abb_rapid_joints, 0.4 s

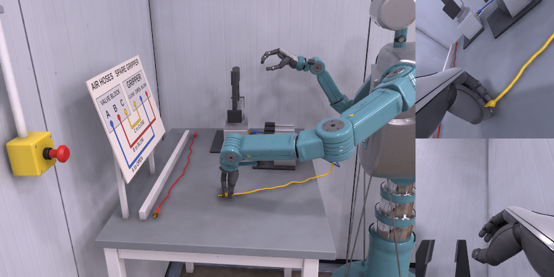R joints 27 16 -2 130 20 -48 43, 555 -189 1212, 75 57 -34, 59 -35 73, 26, tips 15 26 125, 21 67 126, 4 67 125. L joints 65 55 -64 62 106 -62 -69, 552 399 895, 5 6 -100, -49 87 3, 10, tips 15 -33 124, 21 -58 125, 4 -58 125. Torso joints 332. Base. Camera 198 1455 1520, 34 -87 -36, -94 -35 -5
T_ROB_R: MoveAbsJ [27.1,16.3,-1.6,129.9,20.4,-48.1,42.8], vmax, fine, tool0;
T_ROB_R: g_MoveTo 26.3;
T_ROB_R: Set_thumb [14.7,25.9,124.6];
T_ROB_R: Set_index [21.1,67.1,125.6];
T_ROB_R: Set_middle [4.1,67.3,125.4];
T_ROB_L: MoveAbsJ [64.8,55.5,-63.8,61.9,105.9,-61.6,-68.5], vmax, fine, tool0;
T_ROB_L: g_MoveTo 10.1;
T_ROB_L: Set_thumb [15.3,-33.1,124.1];
T_ROB_L: Set_index [20.8,-58.2,125.0];
T_ROB_L: Set_middle [3.7,-58.2,125.0];
Set_torso [331.9];
Set_base [0.0,0.0,0.0];

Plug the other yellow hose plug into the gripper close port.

T_ROB_R: MoveAbsJ [27.2,16.3,-1.6,129.9,20.4,-48.2,42.8], vmax, fine, tool0;
T_ROB_R: g_MoveTo 26.2;
T_ROB_R: Set_thumb [14.8,25.9,124.6];
T_ROB_L: MoveAbsJ [64.7,55.4,-63.8,61.8,105.8,-61.5,-68.6], vmax, fine, tool0;
T_ROB_L: g_MoveTo 0.0;
T_ROB_L: Set_thumb [17.1,-48.9,119.3];
T_ROB_L: Set_index [20.7,-48.2,121.4];
T_ROB_L: Set_middle [3.8,-54.1,123.7];
